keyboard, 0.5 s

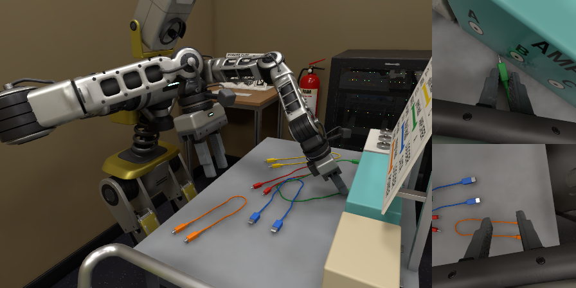R -8 264 547, 25 96 -15, -51 0 -86, 36. L 338 423 720, 56 82 -8, -13 0 -99, 17. Base. Camera 1292, -1 37 93, 100 3 0

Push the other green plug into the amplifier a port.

L> a6 r1 w3 x4
